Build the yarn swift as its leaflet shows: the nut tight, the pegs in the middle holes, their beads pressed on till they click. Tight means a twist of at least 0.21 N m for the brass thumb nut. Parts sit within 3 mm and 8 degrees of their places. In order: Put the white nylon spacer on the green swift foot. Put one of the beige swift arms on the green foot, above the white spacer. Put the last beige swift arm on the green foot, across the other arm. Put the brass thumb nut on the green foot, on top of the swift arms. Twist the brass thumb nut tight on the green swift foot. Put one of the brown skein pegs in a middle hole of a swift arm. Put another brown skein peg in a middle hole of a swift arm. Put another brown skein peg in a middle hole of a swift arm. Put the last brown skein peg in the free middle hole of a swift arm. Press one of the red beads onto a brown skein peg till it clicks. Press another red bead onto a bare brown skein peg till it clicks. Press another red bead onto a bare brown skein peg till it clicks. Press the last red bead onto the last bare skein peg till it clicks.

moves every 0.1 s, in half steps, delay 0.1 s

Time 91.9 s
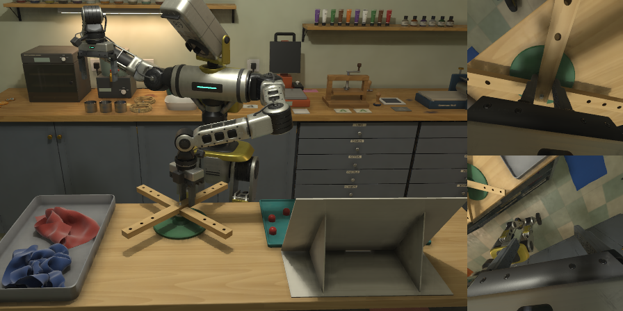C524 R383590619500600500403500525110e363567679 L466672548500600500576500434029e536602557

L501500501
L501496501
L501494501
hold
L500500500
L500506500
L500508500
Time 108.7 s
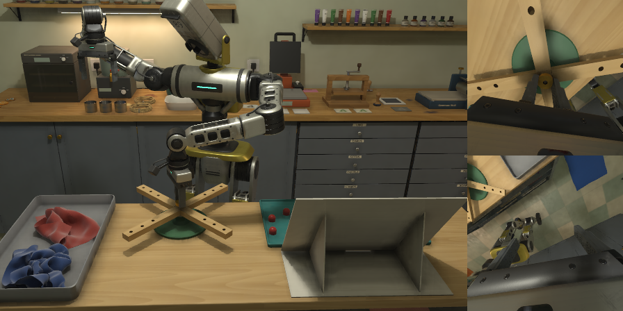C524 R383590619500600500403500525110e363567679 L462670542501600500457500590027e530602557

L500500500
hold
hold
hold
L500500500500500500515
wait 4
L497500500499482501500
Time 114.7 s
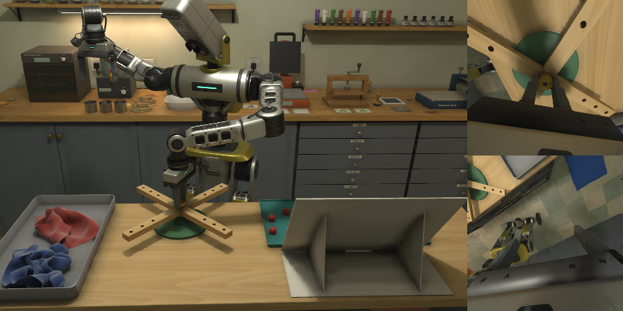C524 R383590619500600500403500525110e363567679 L461670542500600500453500411027e531605557

L497498500500606500500
L497498500500606500500
L497498500500606500500
L499498501500604500500
L499498501500604500500
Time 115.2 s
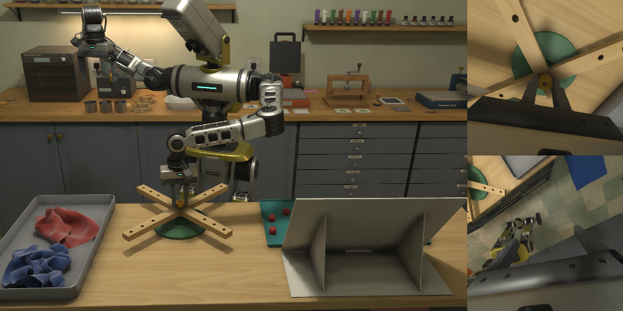C524 R383590619500600500403500525110e363567679 L461670542500600500401500488027e531604557

L499498501500604500500
L499498501500604500500
L499498501500602500500
L499498501500586500500
L499498501500566500500
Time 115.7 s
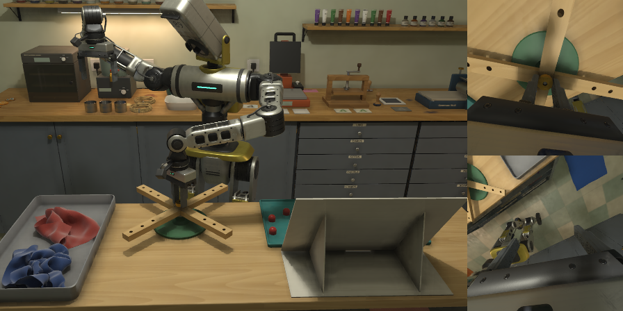C524 R383590618500600500403500525110e363567679 L461670542500600500432500573027e531604557

L499498501500536500500
hold
hold
L500498500500500500515
hold
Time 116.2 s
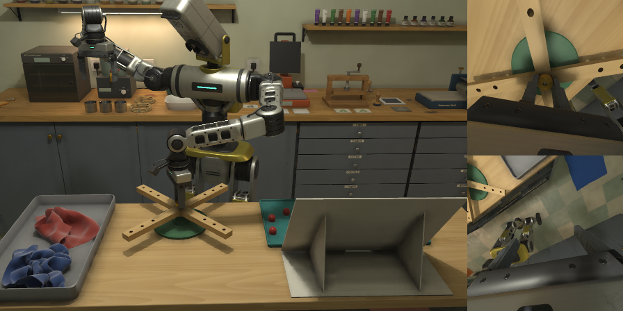C524 R383590618500600500403500525110e363567679 L461670542500600500457500591027e531604557

L500500500
L500500500500480500500
L500500500500452500500e500496500
L500500500500426500500
L501502499500408500500
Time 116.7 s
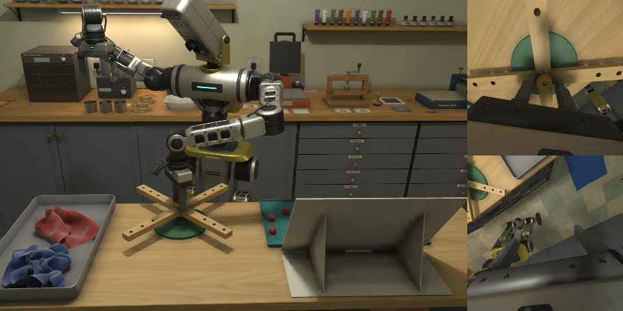C524 R383590619500600500403500525110e363567679 L461670542500600500444500583042e531603557

L501502499500398500500
L500500500500396500500
L500500500500396500500
L500500500500396500500
L500500500501396501500
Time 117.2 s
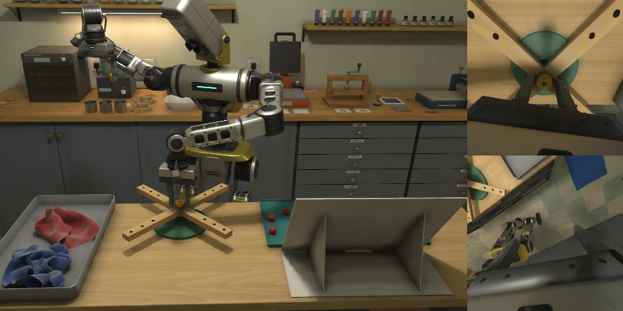C524 R383590619500600500403500525110e362567679 L461670542500600500400500507042e531604557

L499500501501396501500e503496500
L500500500500394500500
L500500500500396500500
L500500500500396500500
L501500501500396500500
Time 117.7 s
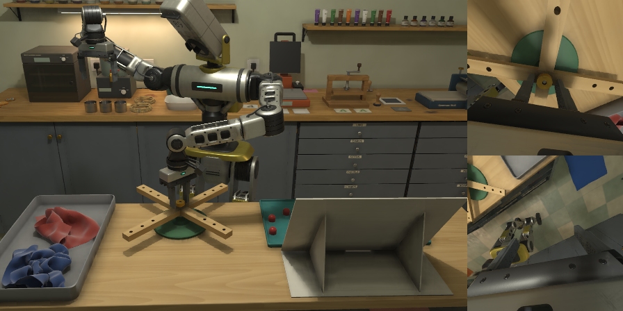C524 R383590619500600500403500525110e362567679 L461670542500600500437500422042e531604557

L500500500500396500500
L500500500500396500500
L500500500500396500500
L500500500500396500500
L500500500500394500500
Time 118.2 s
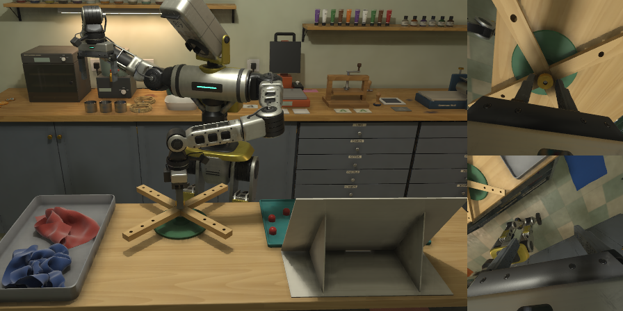C524 R383590619500600500403500525110e362567679 L461670542500600500527500404042e531605557

L500500500500394500500
L500500500500396500500
L500500500500396500500
L500500500500396500500
L500500500500396500500
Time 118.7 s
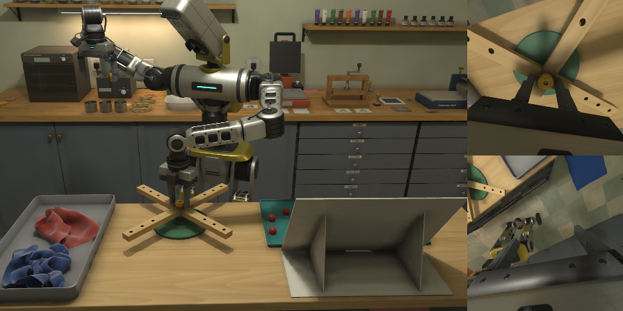C524 R383590619500600500403500525110e362567679 L461670542500600500594500467042e531606557

L500500500500406500500
L500500500500424500500e496496498
L500500500500450500500
L500500500500478500500
L500502500
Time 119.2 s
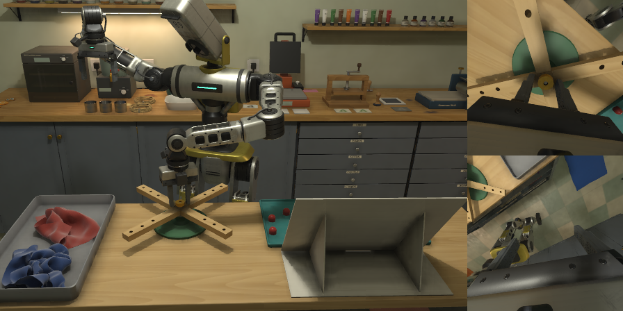C524 R383590619500600500403500525110e363567679 L461670542500600500591500540042e531606557

hold
hold
L500500500500500500460
L500500500500500500460
L499500499500500500473
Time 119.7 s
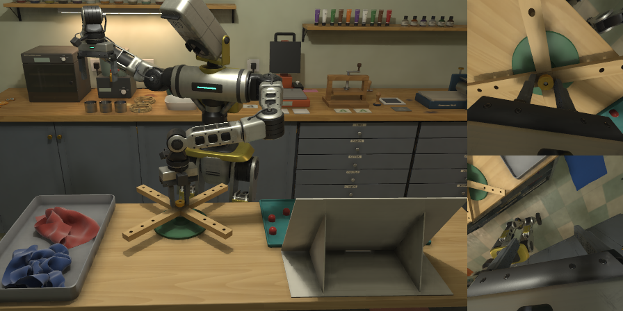C524 R383590619500600500403500525110e363567679 L461670542500600500590500543027e531606557

hold
hold
L499500499500520500500
L497500500500548500500
L497500500500574500500
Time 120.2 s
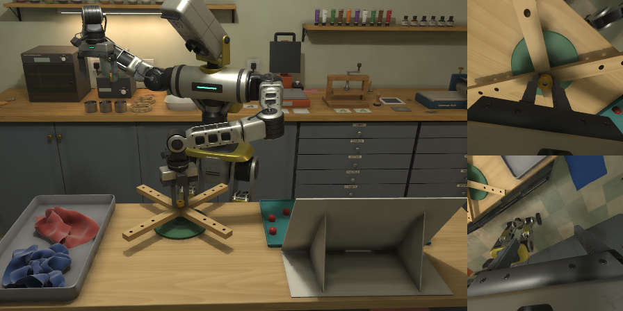C524 R383590619500600500403500525110e363567679 L461670542500600500594500533027e531606557

L497500500500594500500
L497500500500604500500
L497500500500606500500
L497498500500606500500
L497498500500606500500
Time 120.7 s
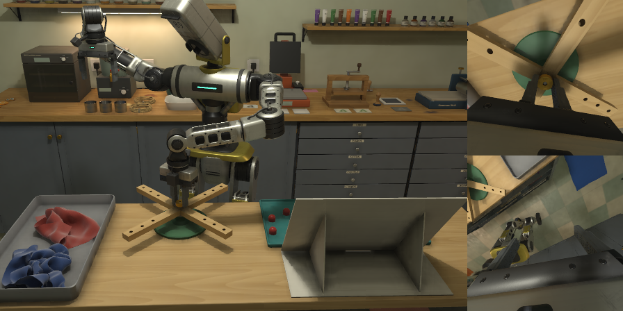C524 R383590619500600500403500525110e363567679 L461670542500600500587500450027e531606557

L497498500501606501500
L497498500500606500500
L497498500500606500500
L497498500501606501500
L497498500500606500500
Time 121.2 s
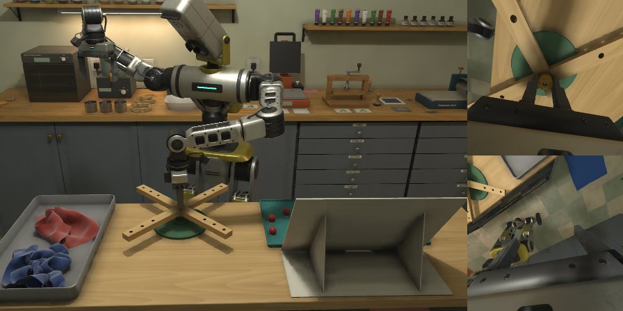C524 R383590618500600500403500525110e363567679 L461670542500600500509500400027e531605557

L497498500500606500500
L497498500501606501500
L497498500501606501500
L497498500500606500500
L497498500500606500500
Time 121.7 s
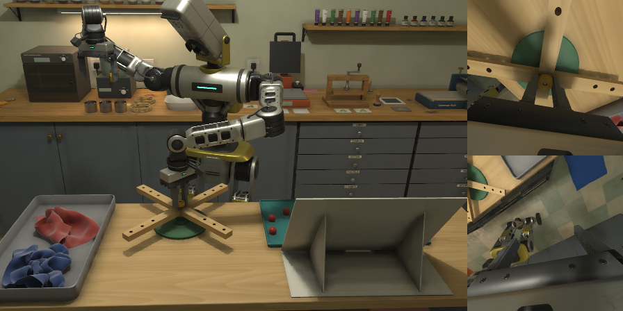C524 R383590619500600500403500525110e363567679 L461670542500600500424500436027e531604557

L497498500500606500500
L497498500500604500500
L497498500500604500500
L497498500500606500500
L499498501500606500500
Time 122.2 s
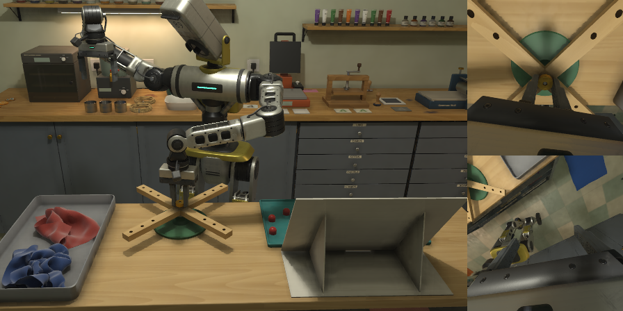C524 R383590619500600500403500525110e363567679 L461670542500600500403500525027e531604557

L499498501500604500500
L499498501500594500500
L497498500500578500500
L497498500500552500500
hold
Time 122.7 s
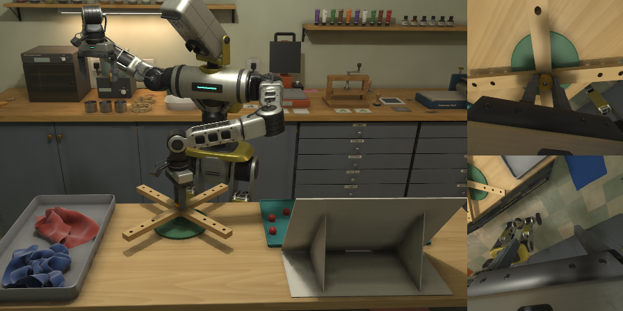C524 R383590618500600500403500525110e363567679 L461670542500600500453500588027e531604557

hold
L499498501500500500515
hold
hold
hold
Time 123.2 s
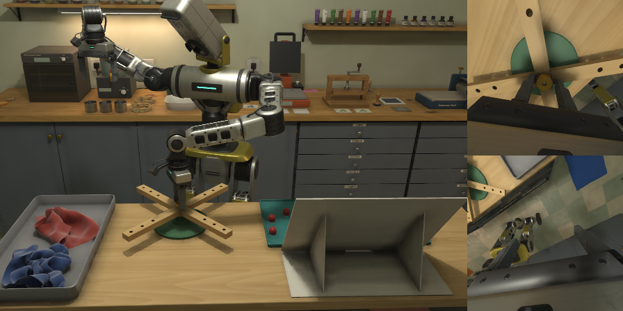C524 R383590619500600500403500525110e363567679 L461670542500600500458500591042e531604557

L501500499
L501500499500482500500
L500500500500452500500
L500500500500424500500e500494500
L500500500500408500500
L500500500500400500500
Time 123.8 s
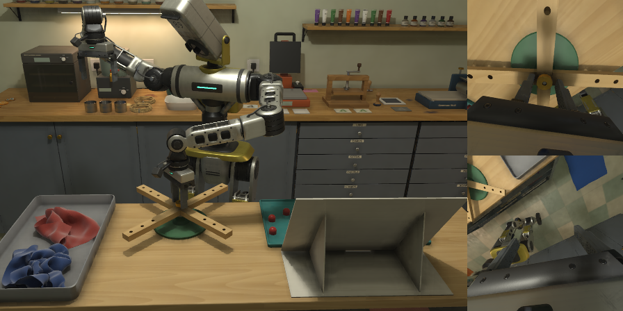C524 R383590619500600500403500525110e363567679 L461670542500600500432500573042e531603557

L500500500500396500500
L500500500500394500500
L500500500500396500500
L500500500500396500500
L500500500500396500500
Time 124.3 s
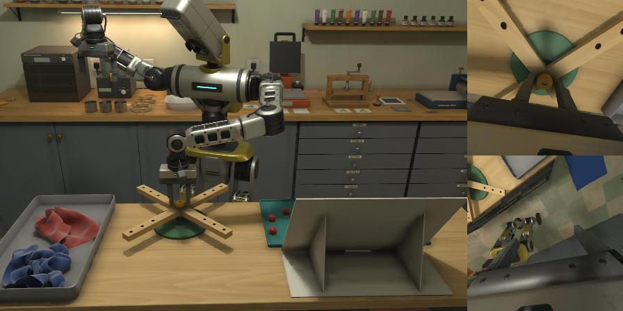C524 R383590619500600500403500525110e363567679 L461670542500600500402500478042e531604557

L500500500500396500500
L500500500500396500500
L499500501500396500500
L499500501500396500500
L500500500500396500500
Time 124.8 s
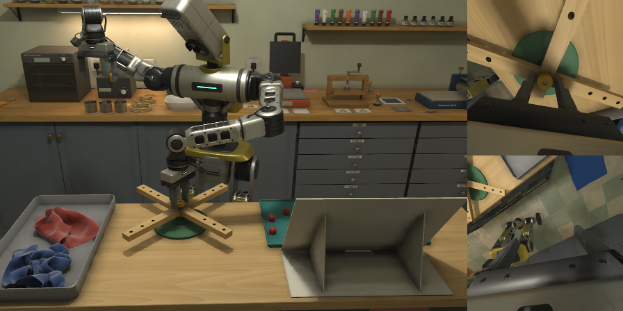C524 R383590619500600500403500525110e363567679 L461670542501600500453500412042e530604557

L501500499500394500500
L501500499500394500500e506496500
L500500500499396501500
L500500500500396500500
L500500500500396500500
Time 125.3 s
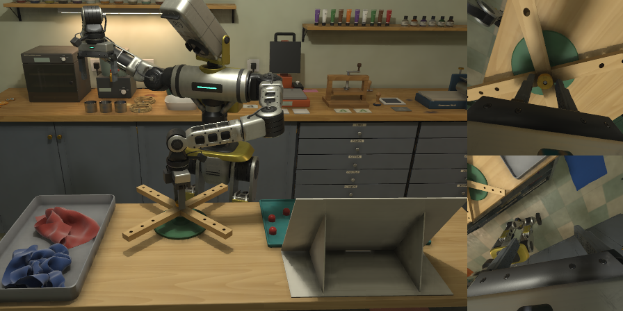C524 R383590619500600500403500525110e363567679 L461670542500600500545500411042e531605557

L500500500500396500500
L500500500500396500500
L500500500500396500500
L500500500500396500500
L500500500500406500500
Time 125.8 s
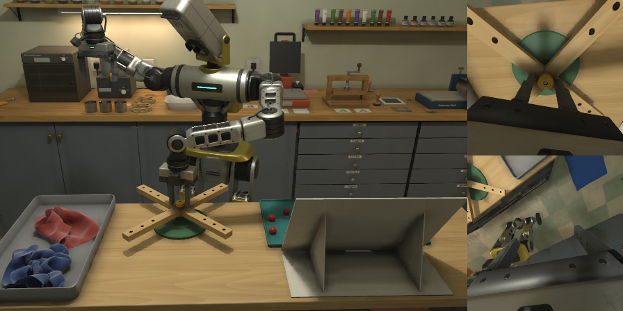C524 R383590619500600500403500525110e363567679 L461670542500600500599500486042e531606557

L500500500500422500500
L500502500500450500500
L500502500500478500500
hold
hold
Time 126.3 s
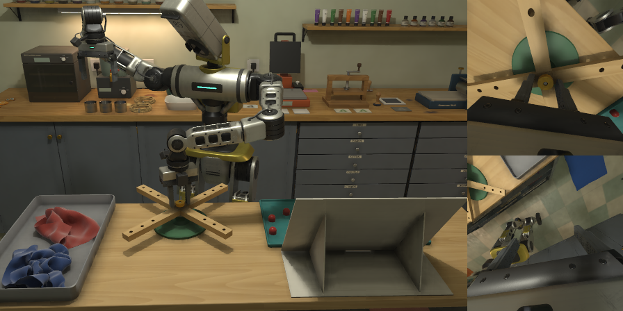C524 R383590619500600500403500525110e363567679 L461670542500600500590500543042e531607557

L500500500500502500460
L500500500500500500460
L500500500500500500469
hold
L497500500500508500500
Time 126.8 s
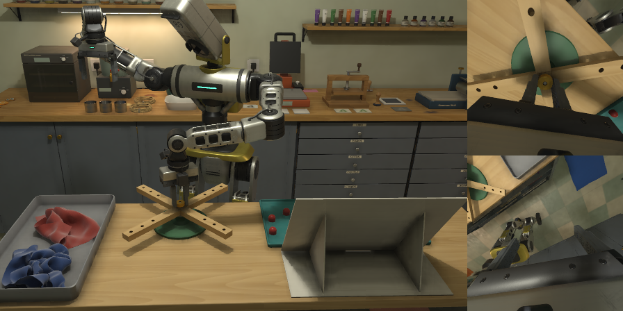C524 R383590619500600500403500525110e363567679 L461670542500600500590500543027e531607557

L497500500500534500500
L497500500500562500500
L497500500500584500500
L497500500500598500500
L497500500500606500500
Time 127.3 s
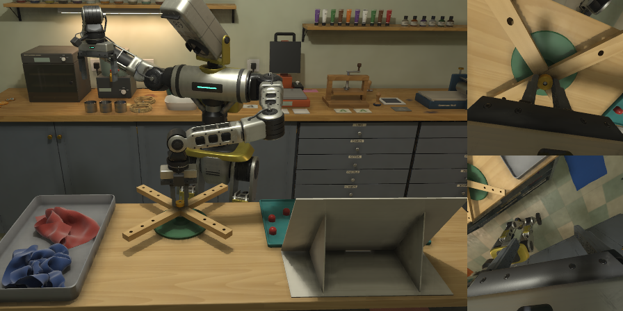C524 R383590619500600500403500525110e363567679 L461670542500600500600500496027e531606557

L497500500500606500500
L497500500500606500500
L497500500500606500500
L497500500500606500500
L497500500500606500500
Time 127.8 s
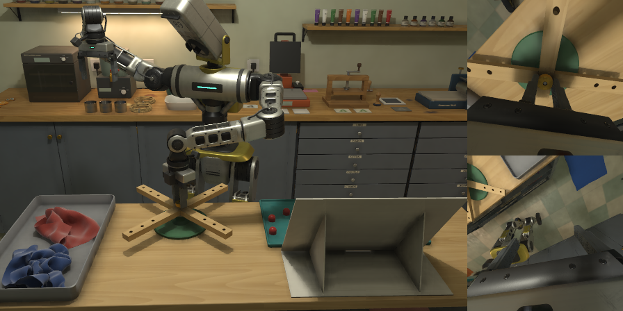C524 R383590619500600500403500525110e363567679 L461670542500600500554500416027e531605557

L497500500500606500500
L497500500500606500500
L497500500500606500500
L497500500500606500500
L497500500500606500500
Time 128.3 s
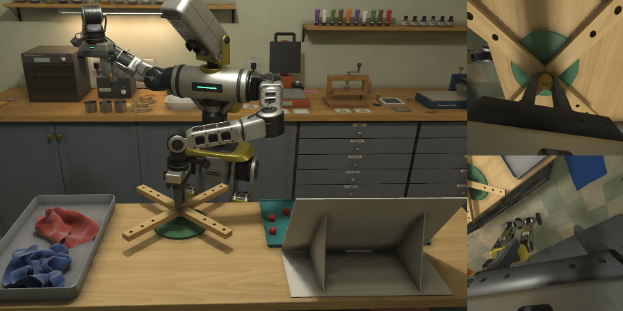C524 R383590619500600500403500525110e363567679 L461670542500600500471500404027e531605557

L497500500500608500500
L497500500500608500500
L497500500500606500500
L497500500500606500500
L497500500500606500500
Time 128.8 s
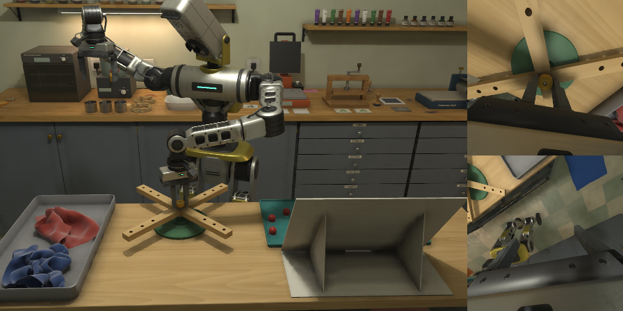C524 R383590619500600500403500525110e363567679 L461670542500600500402500478027e531604557

L497500500500606500500
L497498500500606500500
L497498500500606500500
L497498500500602500500
L497498500500588500500
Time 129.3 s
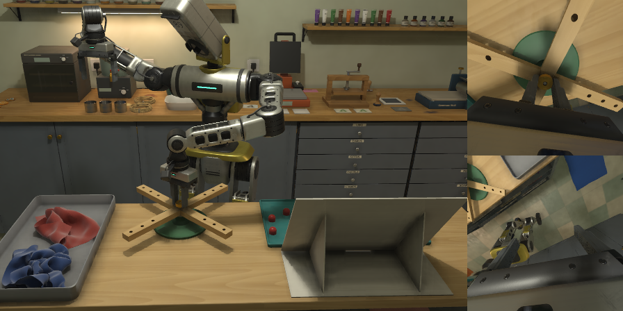C524 R383590619500600500403500525110e363567679 L461670542500600500420500560027e531604557

L497498500500566500500
L497498500500538500500
hold
hold
L497498500500500500515
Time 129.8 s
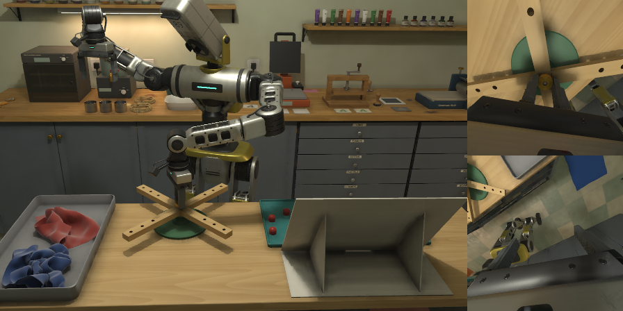C524 R383590619500600500403500525110e363567679 L461670542500600500457500590027e531604557

hold
L500500500
L501500501500482500500
L501500501500454500500e503494500
L500500500500426500500
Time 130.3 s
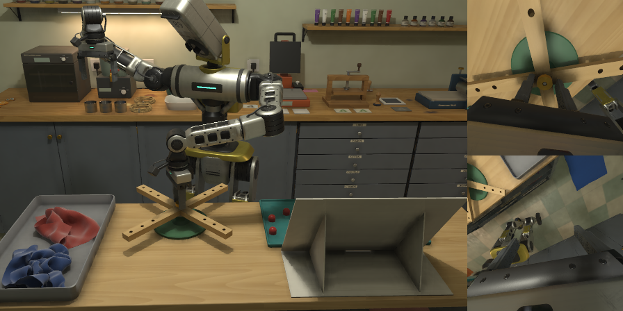C524 R383590619500600500403500525110e363567679 L461670542500600500453500588042e531604557

L499500499500408500500
L500500500500398500500
L500500500500396500500
L500500500500396500500
L500500500500396500500
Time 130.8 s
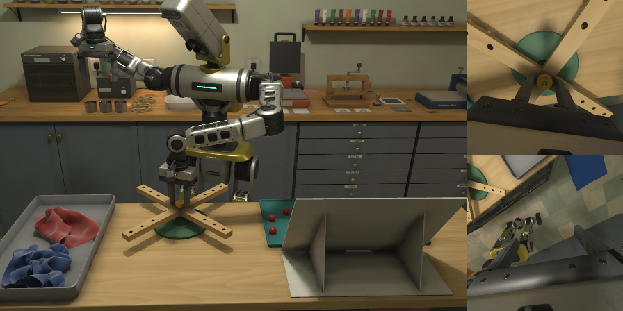C524 R383590619500600500403500525110e362567679 L461670542500600500403500526042e531603557

L500500500500396500500
L500500500500396500500
L500500500500394500500
L500500500500394500500
L500500500500396500500e503496500
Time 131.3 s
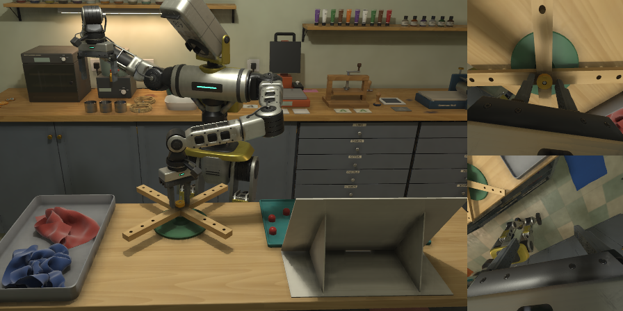C524 R383590619500600500403500525110e362567679 L461670542500600500423500436042e530604557

L500500500500396500500
L500500500500396500500
L500500500500396500500
L500500500499396501500
L500500500500396500500
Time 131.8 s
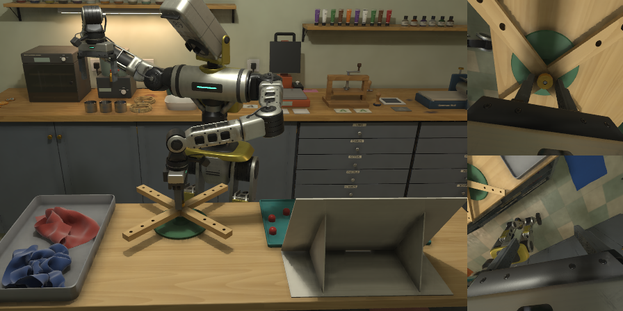C524 R383590619500600500403500525110e363567679 L461670542500600500509500400042e530604557

L500500500500396500500
L500500500500396500500
L500500500500396500500
L500500500500396500500
L500500500500396500500
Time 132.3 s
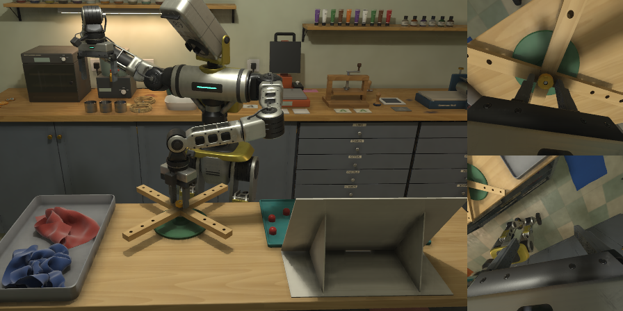C524 R383590619500600500403500525110e363567679 L461670542500600500586500449042e531606557

L500500500500396500500
L500500500500406500500
L501500501500422500500
L501502501500450500500
L500502500500478500500
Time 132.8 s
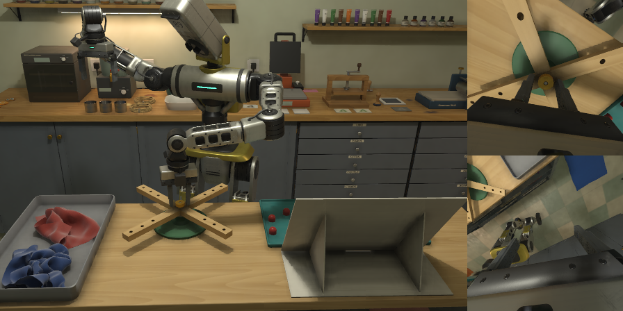C524 R383590619500600500403500525110e363567679 L461670542500600500594500533042e531607557

hold
hold
L500500500500500500460
L500500500500500500460
L500500500500500500469
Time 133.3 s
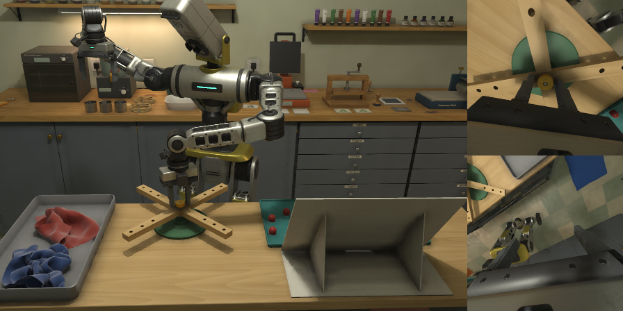C524 R383590619500600500403500525110e363567679 L461670542500600500590500543030e531607557

hold
L499500499500508500500
L499500499500534500500
L499500499500562500500
L499500499500584500500
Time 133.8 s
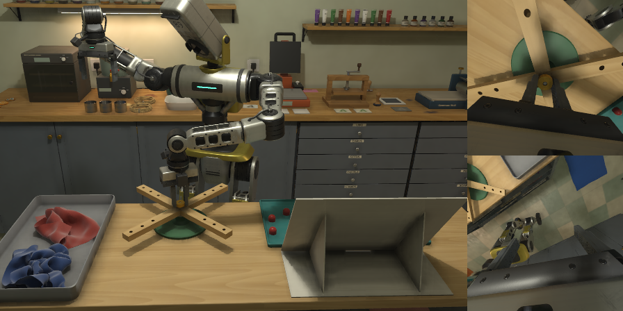C524 R383590619500600500403500525110e363567679 L461670542500600500594500533027e531607557

L499500499500598500500
L499500499500604500500
L499500499500606500500
L497500500500606500500
L497500500500606500500
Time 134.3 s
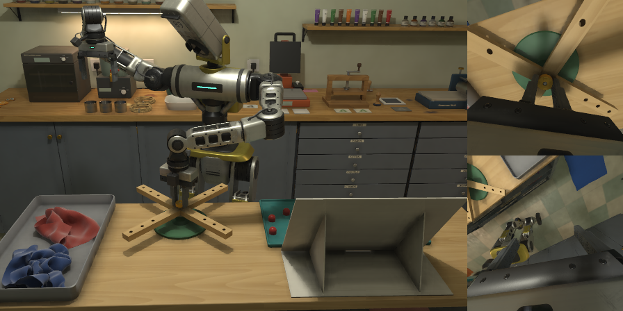C524 R383590619500600500403500525110e363567679 L461671542500600500587500450027e531606557

L497500500500606500500
L497500500500606500500
L497500500500606500500
L497500500500606500500
L497500500500606500500
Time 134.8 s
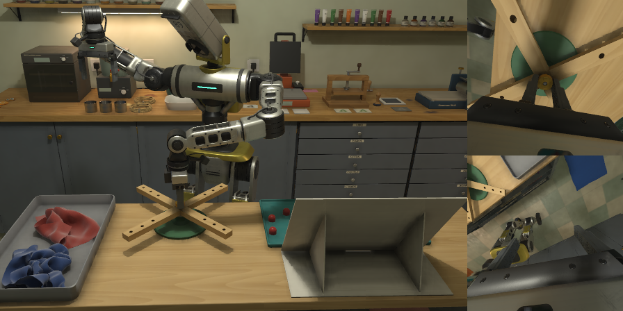C524 R383590619500600500403500525110e363567679 L461671542500600500509500400027e531605557

L497500500500606500500e500490500
L497500500500606500500
L497500500500606500500
L497500500500606500500
L497500500500604500500
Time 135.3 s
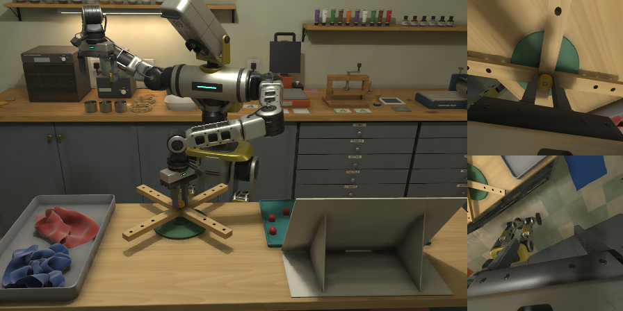C524 R383590619500600500403500525110e362567679 L461671542500600500423500436027e531604557

L497500500500604500500
L499500501500606500500
L499498501500606500500
L499498501500606500500
L499498501500604500500
